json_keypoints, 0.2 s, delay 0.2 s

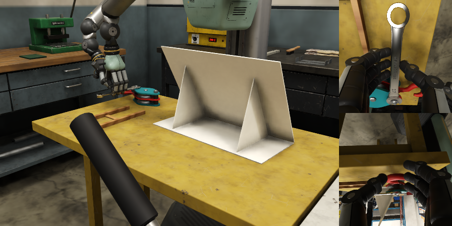R 406 -245 901, -30 61 -73, -90 -44 0, 28, tips 0 -23 144, 23 22 146, 0 22 146, -23 22 146. L 460 -99 925, -4 1 -100, 28 -96 -2, 13, tips 0 15 145, 23 -15 147, 0 -15 147, -23 -15 146. Base. Camera 864 1139 1263, -44 -84 -32, -89 46 0
{"right": {"points": [442.3, -317.9, 988.7, 427.9, -234.2, 900.5, 384.7, -255.4, 900.7], "thumb": [0.0, -23.5, 144.5], "index": [23.0, 22.2, 146.4], "middle": [0.0, 22.4, 146.2], "ring": [-23.0, 22.3, 146.3]}, "left": {"points": [464.9, -100.9, 1044.5, 464.7, -115.0, 924.2, 455.7, -83.3, 925.0], "thumb": [0.0, 15.4, 144.5], "index": [23.0, -15.3, 146.6], "middle": [0.0, -15.2, 146.7], "ring": [-23.0, -14.5, 146.3]}, "base": [0.0, 0.0, 0.000]}

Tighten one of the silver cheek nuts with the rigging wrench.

{"right": {"points": [442.4, -318.2, 988.5, 428.1, -234.5, 900.4, 384.7, -255.7, 900.6], "thumb": [0.0, -23.8, 144.6], "index": [23.0, 21.5, 146.4], "middle": [0.0, 22.6, 146.3], "ring": [-23.0, 22.2, 146.3]}, "left": {"points": [467.4, -108.2, 1045.1, 464.5, -115.6, 925.0, 460.2, -95.8, 925.6], "thumb": [0.0, 5.1, 140.4], "index": [23.0, -6.4, 142.6], "middle": [0.0, -9.3, 144.7], "ring": [-23.0, -7.4, 143.5]}, "base": [0.1, 0.0, 0.000]}
